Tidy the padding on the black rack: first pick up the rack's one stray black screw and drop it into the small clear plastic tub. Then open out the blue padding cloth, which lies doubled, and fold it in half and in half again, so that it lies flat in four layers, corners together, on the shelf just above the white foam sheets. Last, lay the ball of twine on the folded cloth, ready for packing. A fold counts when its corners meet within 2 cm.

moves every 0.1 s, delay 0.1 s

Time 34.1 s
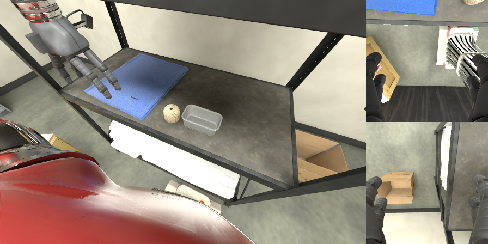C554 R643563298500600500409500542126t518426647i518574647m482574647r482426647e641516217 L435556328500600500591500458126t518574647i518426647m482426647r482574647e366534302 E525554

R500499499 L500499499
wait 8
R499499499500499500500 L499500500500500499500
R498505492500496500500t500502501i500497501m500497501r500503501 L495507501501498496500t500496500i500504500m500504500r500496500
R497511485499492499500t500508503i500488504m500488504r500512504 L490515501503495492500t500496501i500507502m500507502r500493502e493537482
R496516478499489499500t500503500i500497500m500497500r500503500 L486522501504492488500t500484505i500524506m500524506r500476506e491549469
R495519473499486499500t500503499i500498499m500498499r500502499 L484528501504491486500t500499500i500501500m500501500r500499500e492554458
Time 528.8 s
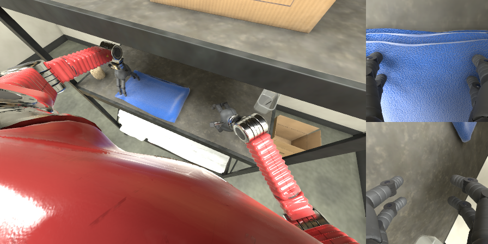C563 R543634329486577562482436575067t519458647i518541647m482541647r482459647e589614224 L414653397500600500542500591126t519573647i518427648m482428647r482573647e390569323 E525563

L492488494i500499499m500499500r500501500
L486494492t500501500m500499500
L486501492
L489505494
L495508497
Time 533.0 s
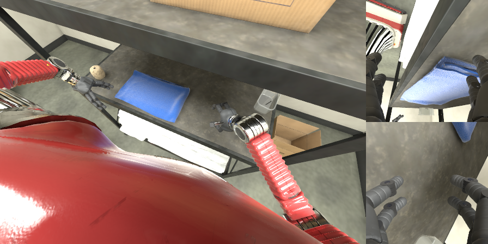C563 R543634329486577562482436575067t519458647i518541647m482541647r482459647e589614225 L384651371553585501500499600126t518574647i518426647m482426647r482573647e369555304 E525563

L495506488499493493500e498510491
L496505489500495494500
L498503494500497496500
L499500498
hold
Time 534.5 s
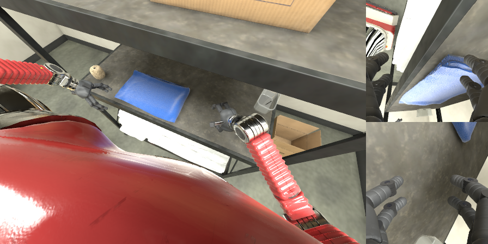C563 R543634329486577563482436575067t519458647i518541647m482541647r482459647e589614225 L386650369548587512501486599104t518559647i518439647m482438647r482559647e367538306 E525563

L504494502504504506500t500495500i500510500m500510500r500495500
L505493502505504506500t500495500i500509500m500510500r500492500
L505493502505504506500t500494500i500505500m500509500r500490500
L505494502505503506500t500493500i500504500m500509500r500489500
L506496501504503506500t500493500i500505500m500504500r500489500
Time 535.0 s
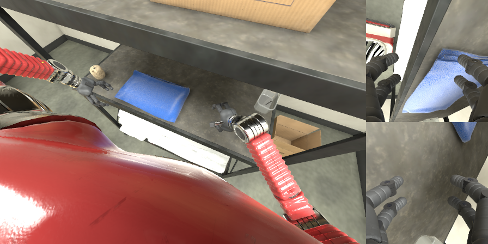C563 R543634329486577563482436575067t519458647i518541647m482541647r482459647e589614225 L388647370539591516510478597083t518550647i518451647m482452647r482550647e369528310 E525563

L507498501503504506500t500493500i500509500m500504500r500490500
L507499502503504506500t500493500i500510500m500505500r500495500
L507500501503504506500t500493500i500510500m500509500r500495500
L507499502503504506500t500493500i500505500m500505500r500495500
L507500501503504505500t500491500i500505500m500506500r500495500
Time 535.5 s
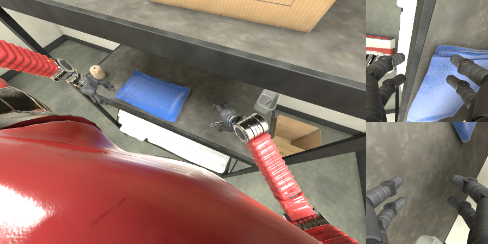C563 R543634329486577563482436575067t519458647i518541647m482541647r482459647e589614225 L392647371530593519520474595061t518539647i518463647m482461647r482539647e372524314 E525563

L508500502503504505500t500494500i500506500m500506500r500494500
L507500501503503506500t500495500m500509500r500495500
L508500501502503506500t500494500i500506500m500506500r500494500
L508500501502504506500i500506500m500506500r500492500
L507500501503504505500t500494500i500507500m500507500
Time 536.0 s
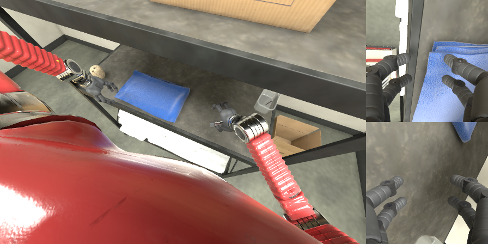C563 R543634329486577563482436575067t519458647i518541647m482541647r482459647e589614225 L396648372521595522529472592044t518529647i518470647m482470647r482531647e378519320 E525563

L507500501503504505500t500494500i500508500m500509500r500492500
L507500501503504505500t500493500r500494500
L508500501503504506500t500494500i500506500m500506500r500492500
L507500501502503505500t500494500i500506500m500506500
Lt500494500i500506500m500506500r500494500
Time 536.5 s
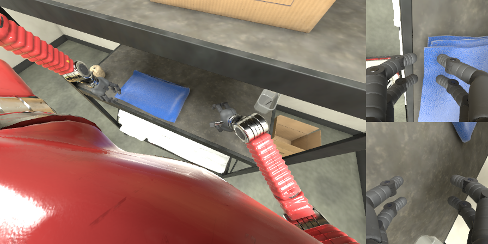C563 R543634329486577563482436575067t519458647i518541647m482541647r482459647e589614225 L400648373513596526539471587025t518520647i518479647m482480647r482520647e387515329 E525563

Lt500499499i500502499m500503499r500498499
Lt500493497i500511496m500511496r500489496
Lt500498500i500502500m500502500r500498500
Lt500495499i500506498m500507498r500494498
Lt500491497i500513495m500513495r500487495
